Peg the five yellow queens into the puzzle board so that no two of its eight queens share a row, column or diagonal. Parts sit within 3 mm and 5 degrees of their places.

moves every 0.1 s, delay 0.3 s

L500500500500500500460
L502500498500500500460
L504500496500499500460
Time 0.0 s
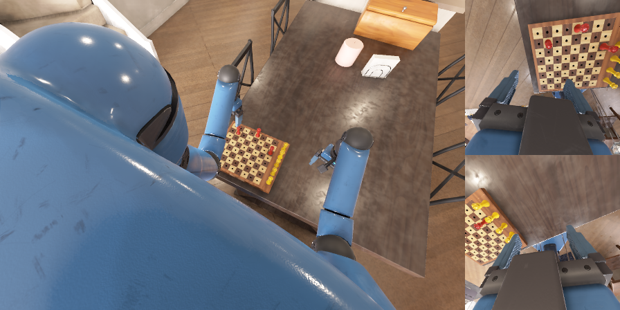C563 R587680325500600500572500431094e561640252 L495680389500600500572500431094e476646315

L507502491
L511503485500498500460
L514504480500497500469
L517506476500497500500
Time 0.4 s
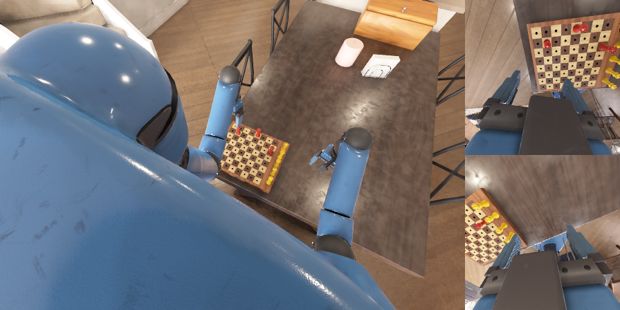C563 R587680325500600500572500431094e561639252 L496680388500600500573500431080e477646314

L519508473500497500500
L522510471500496500500
L525511467500495500500
L527512463500495499500
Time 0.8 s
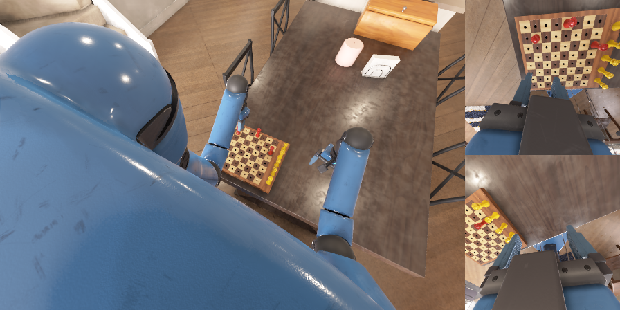C563 R587680325500600500572500431094e561639252 L503683378500600500575500434042e477648308

L528511461500495499500
L528508460499495500500
L528508461499495500500
L528510463500495499500
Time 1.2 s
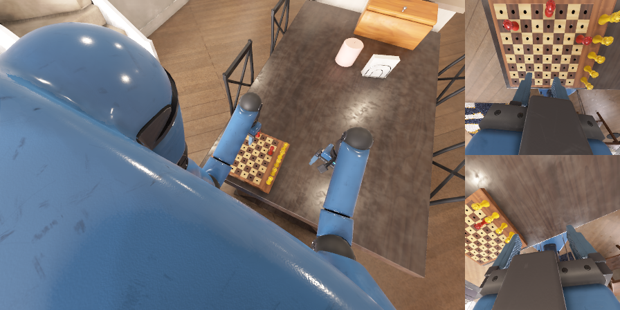C563 R587680325500600500572500431094e561639252 L515688363500600501580501440042e476651297

L527510465500495499500
L525510465499496499500
L524509468499496499500
L523509469499496500500
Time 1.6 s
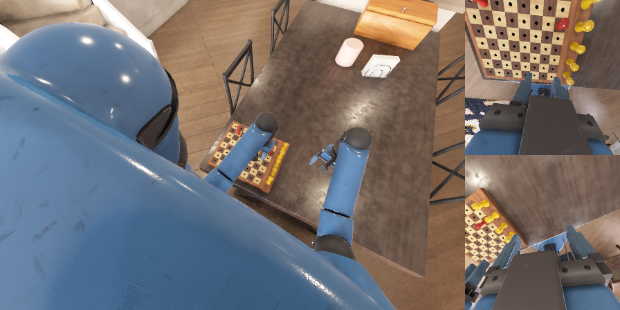C563 R587680325500600500572500431094e561639252 L527692346500600501585501447042e474652290

L519511474500497500500
L513513482500497499500
L508511489
L504508494499499500500
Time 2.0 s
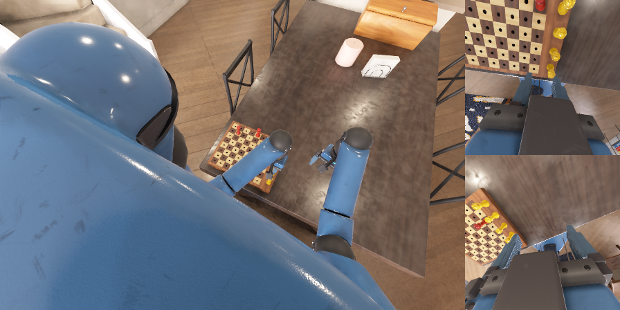C563 R587680325500600500572500431094e561639252 L538696332499600500588501452042e473652287

L502504497
L501501499
hold
hold
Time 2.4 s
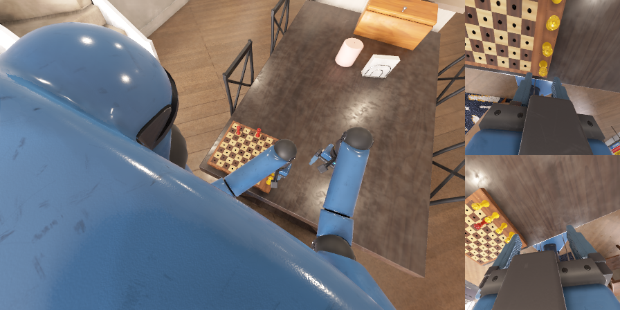C563 R587680325500600500572500431094e561639252 L541701327499600500589500454042e473652286

L500504500
L501508500
L501512501
L502515501
L501518500
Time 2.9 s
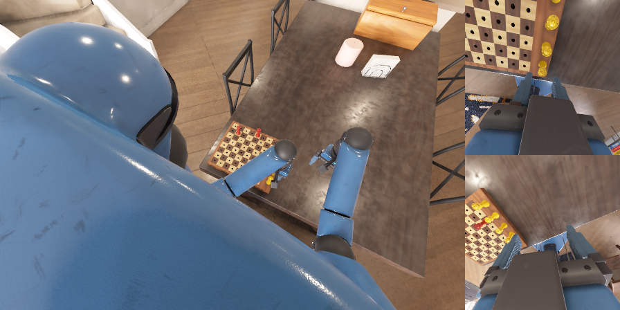C563 R587680325500600500572500431094e561639252 L541702327500600500589500454042e473652286

L500520499
L499519498
L499516498
L500512499
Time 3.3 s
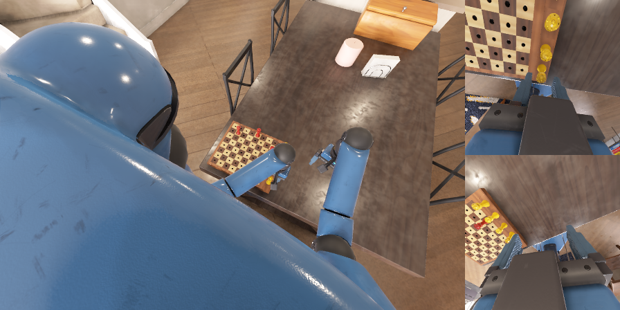C563 R587680325500600500572500431094e561639252 L542708327499600500589500454042e473652286

L499508499
L500503500
hold
hold
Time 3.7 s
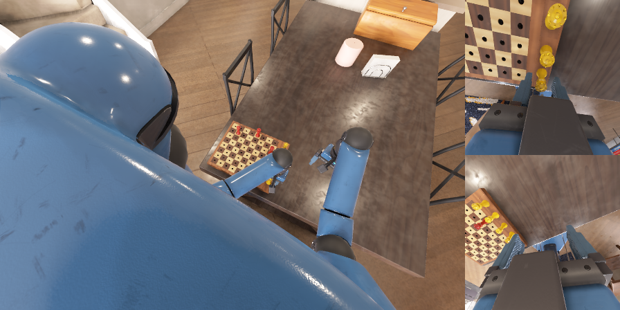C563 R587680325500600500572500431094e561639252 L541716327499600500589500454042e473652286

hold
L499499501500500500488
L499499502
L500499502
L500500502
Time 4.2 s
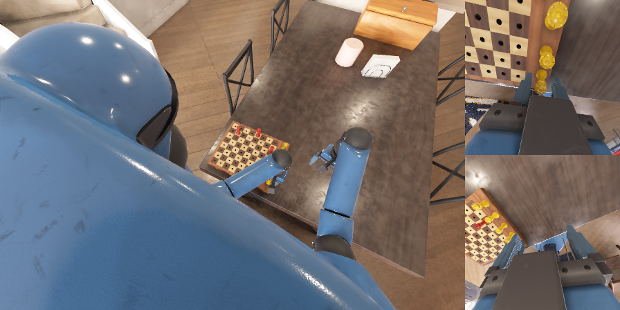C563 R587680325500600500572500431094e561639252 L541717327500600500589500454042e473652286

hold
hold
L500499500
hold
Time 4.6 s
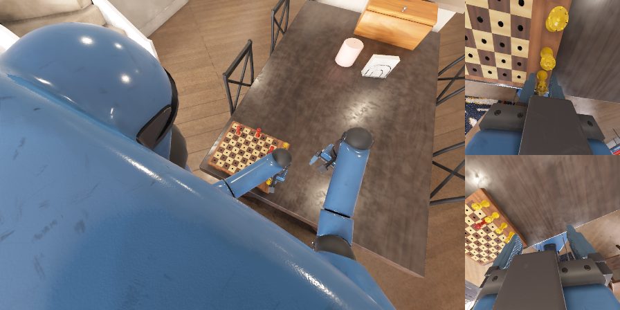C563 R587680325500600500572500431094e561639252 L541716328500600500589500454030e473652286

hold
hold
L500500500500500500470
hold
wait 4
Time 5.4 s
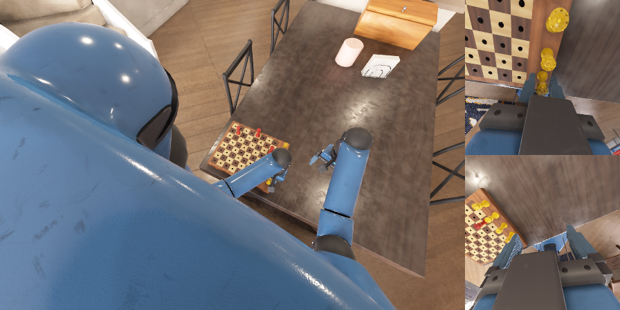C563 R587680325500600500572500431094e561639252 L541716328500600500589500454025e473652286

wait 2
L500497501
L500495501
L501492500
L501489499
L500488499
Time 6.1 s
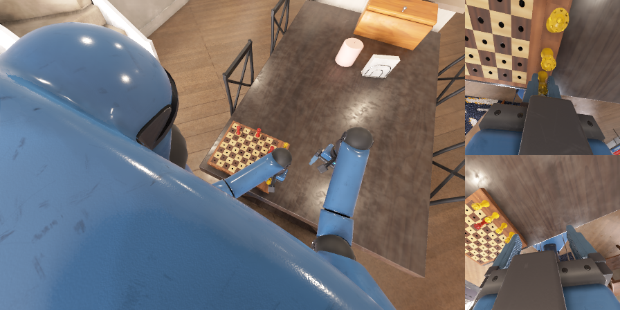C563 R587680325500600500572500431094e561639252 L541716328500600500589500454019e473652286

L499489500
L500491501
L500494501
L500497500
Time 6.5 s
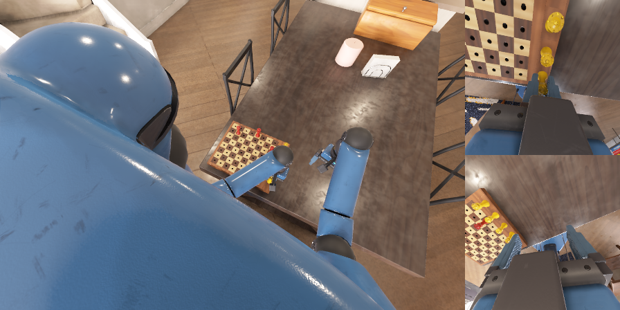C563 R587680325500600500572500431094e561639252 L541712328500600500589500454019e473652286

hold
hold
L497499501
L492499502
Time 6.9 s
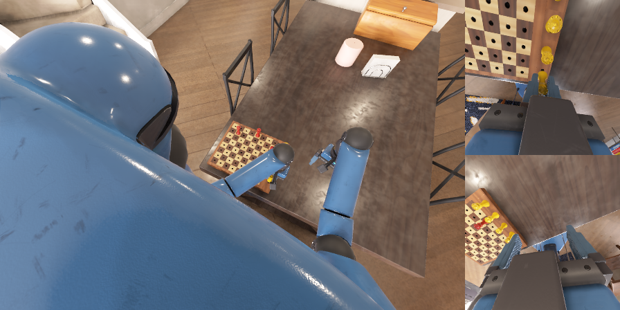C563 R587680325500600500572500431094e561639252 L541709328500600500589500454019e473652286

L487500504
L483501506
L478500508
L475500509
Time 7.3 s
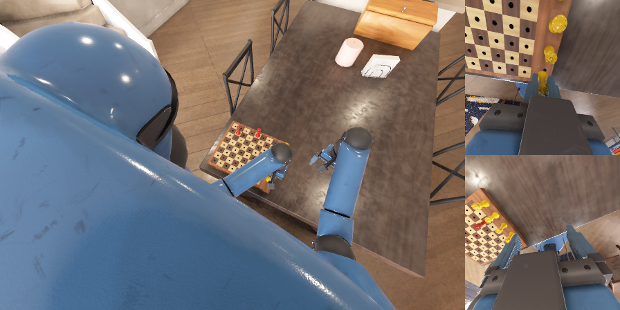C563 R587680325500600500572500431094e561639252 L539709329500600500589500454019e472652286

L473499510
L472499510
L473500510
L474501510
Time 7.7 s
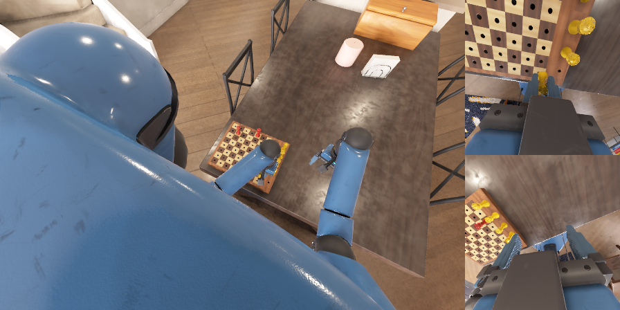C563 R587680325500600500572500431094e561639252 L529709333500600499589500454019e468652283

L477504509
L481507507
L488507503
L495505500
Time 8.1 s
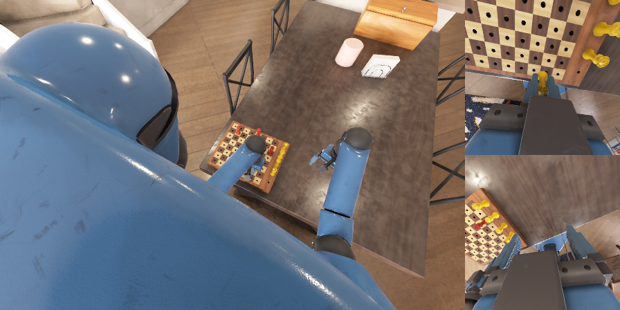C563 R587680325500600500572500431094e561639252 L517709337500600499589500454019e464652279

L499502500
hold
hold
L500500500
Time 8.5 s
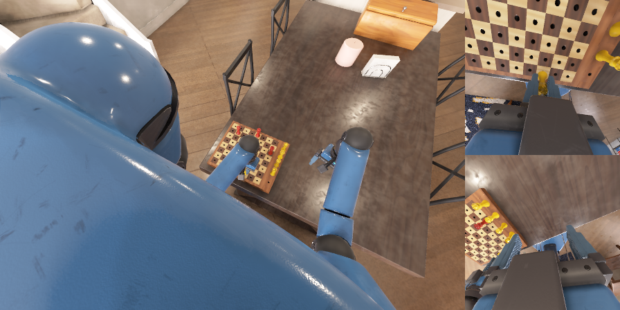C563 R587680325500600500572500431094e561639252 L513712338500600500589500454019e463652276

hold
hold
L501500499
hold
L501501499
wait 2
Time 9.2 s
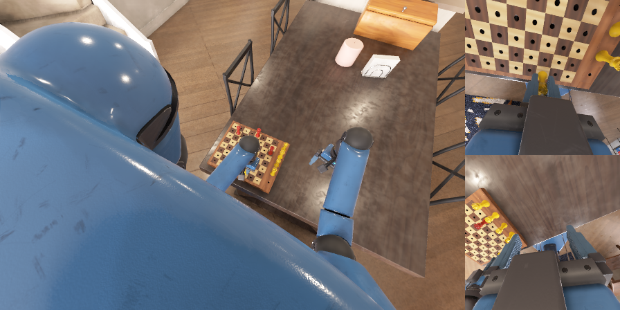C563 R587680325500600500572500431094e561639252 L513712338500600500589500454019e463652276

hold
L500500500
L500501500
L499502500
L499502500
L500502499
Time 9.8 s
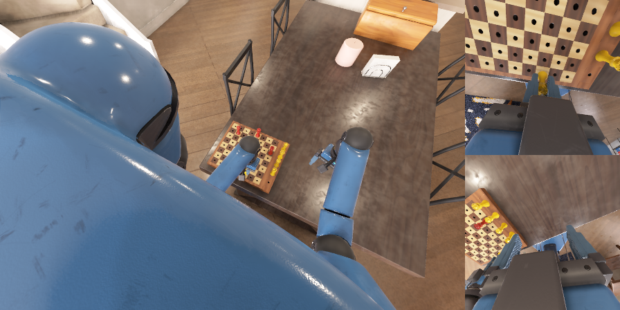C563 R587680325500600500572500431094e561639252 L513713338500600500589500454019e463652277

L501502500
L500502500
L500502500
L500501500
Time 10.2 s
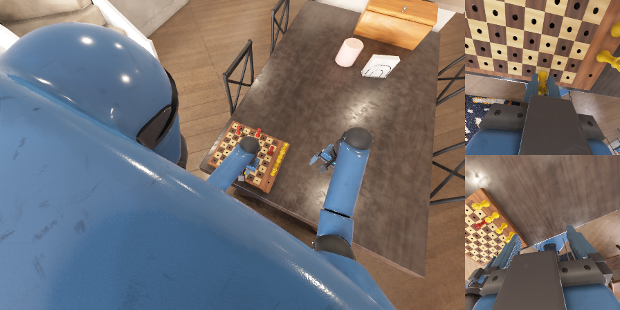C563 R587680325500600500572500431094e561639252 L513714338500600500589500454019e463652276

hold
hold
hold
L500501500
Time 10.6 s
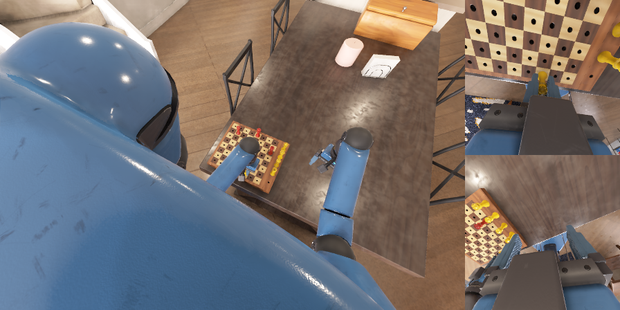C563 R587680325500600500572500431094e561639252 L513714338500600500589500454019e463652277

L500503500
L500504500
L500504500
L500503499
L500503499
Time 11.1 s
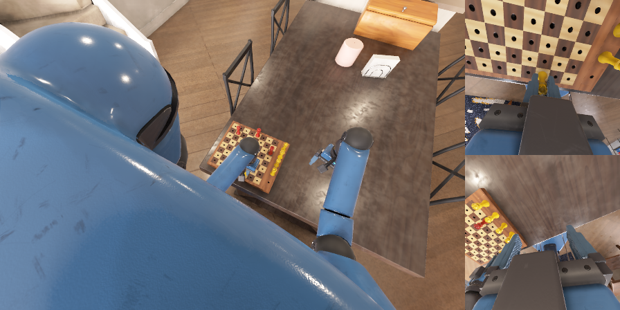C563 R587680325500600500572500431094e561639252 L513715338500600500589500454019e463652277

hold
L499502500
hold
hold
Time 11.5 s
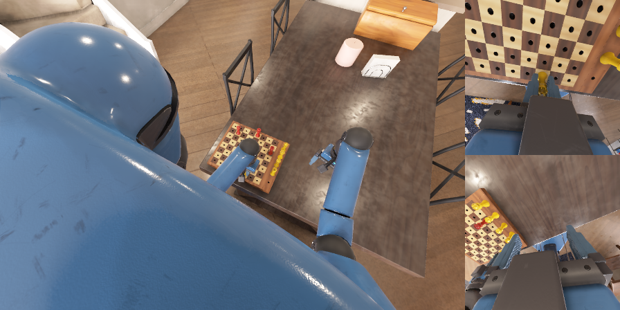C563 R587680325500600500572500431094e561639252 L513717338500600500589500454019e463652277

L500501500
L500500500
L500499500
L500498500
hold
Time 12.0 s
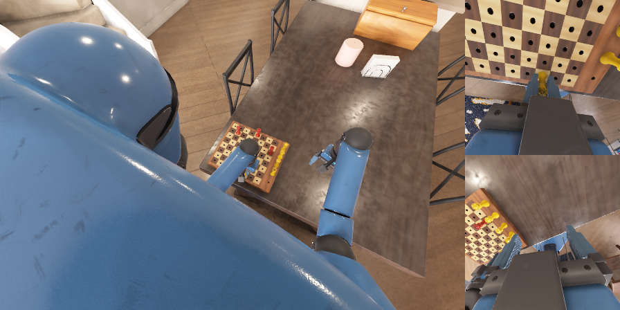C563 R587680325500600500572500431094e561639252 L513717338500600500589500454019e463652277

hold
L500499500
hold
hold
L500501500
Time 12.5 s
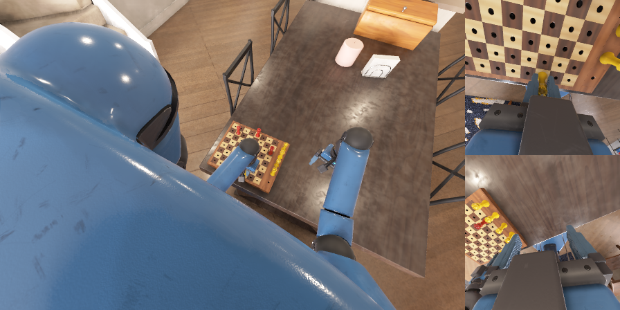C563 R587680325500600500572500431094e561639252 L513716338500600500589500454019e463652277

L499502500
L500503500
L500503500
L500504500
L500505499
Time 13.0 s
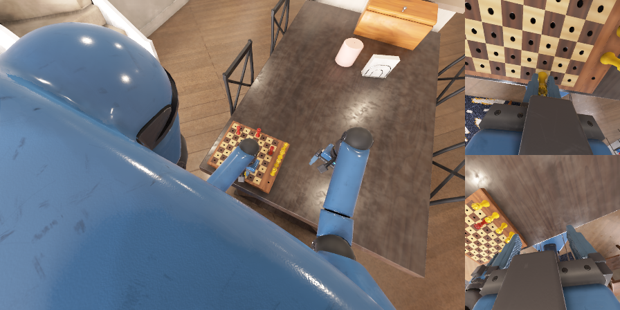C563 R587680325500600500572500431094e561639252 L513717338500600500589500454019e463652277

hold
L500505500500500500500
hold
hold
L500504500
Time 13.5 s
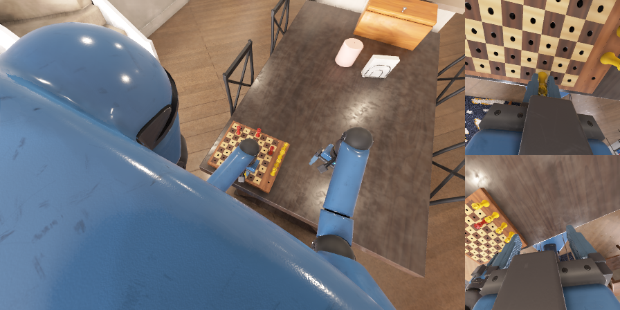C563 R587680325500600500572500431094e561640252 L513717339500600500589500454019e463652277

L499502500
L499501500
L499499500
L500497500
L500496500
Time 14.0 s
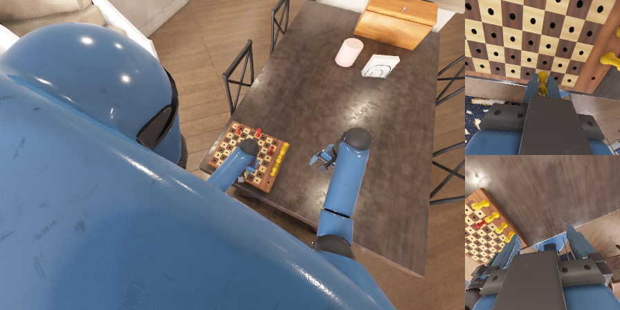C563 R587680325500600500572500431094e561639252 L513717338500600500589500454019e463652277

hold
hold
hold
L500501499
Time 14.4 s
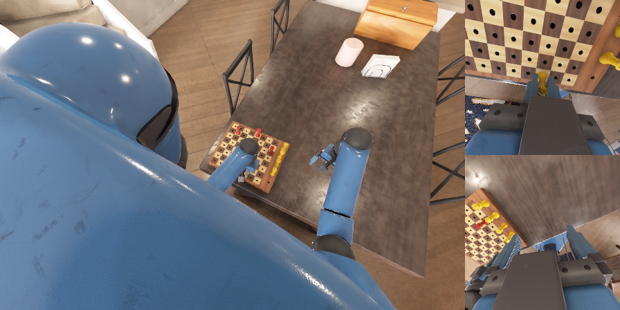C563 R587680325500600500572500431094e561639252 L513716338500600500589500454019e463652276

L500502499
L500502499
L500502499
hold
hold
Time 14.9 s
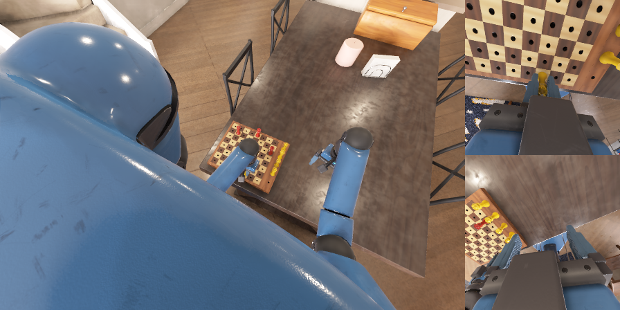C563 R587680325500600500572500431094e561639252 L513716338500600500589500454019e462652276

hold
L500500500500500500517
hold
hold
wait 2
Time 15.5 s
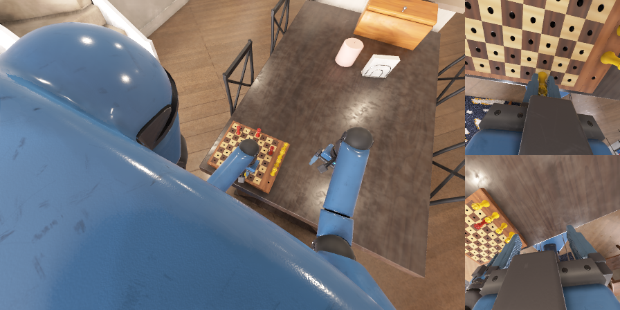C563 R587680325500600500572500431094e561639252 L513717338500600500589500454019e462652276

hold
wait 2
L499496499
L499491499
L499485500
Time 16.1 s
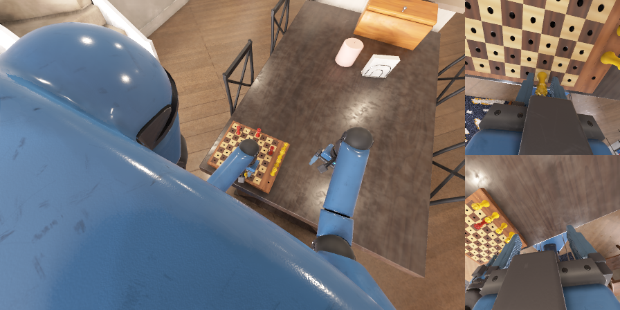C563 R587680325500600500572500431094e561639252 L513717338500600500589500454036e462652276

L500478500
L503473500
L509471500
L523477500
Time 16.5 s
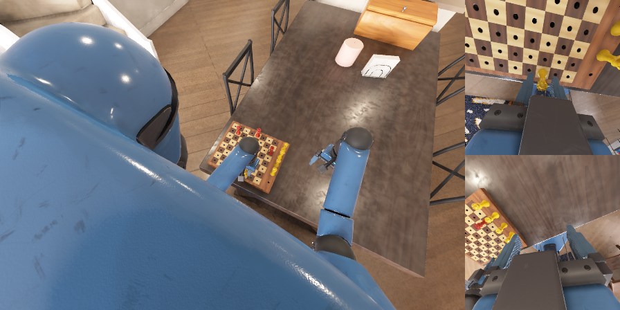C563 R587680325500600500572500431094e561639252 L513712338500600500589500454036e462652276

L536486501
L542494501
L544499501
L543501502
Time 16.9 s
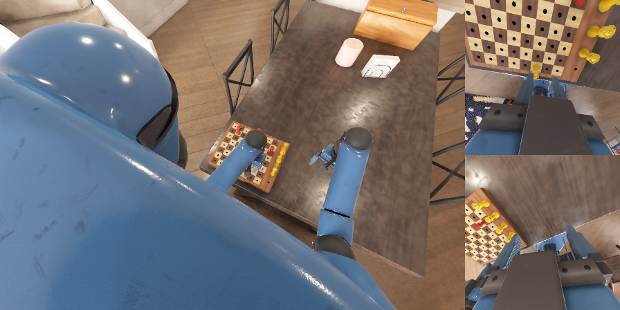C563 R587680325500600500572500431094e561639252 L520701338500600501589500454036e465652279

L540504502
L530512501
L520521501
L510525501
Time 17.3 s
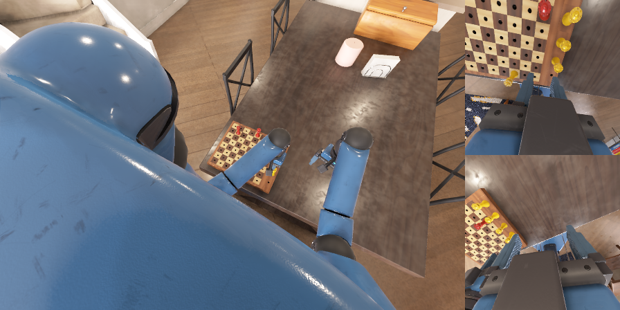C563 R587680325500600500572500431094e561639252 L539701339499600500589501454036e475652289

L502524501
L500518501500500499500
L500510500
L500504499
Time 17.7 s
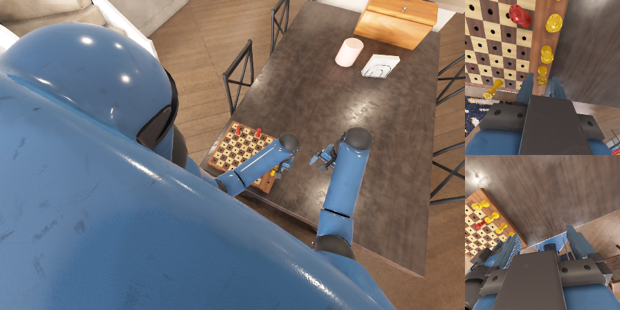C563 R587680325500600500572500431094e561639252 L547710339499600500589501454036e482650293

hold
hold
hold
L500502500500500500493
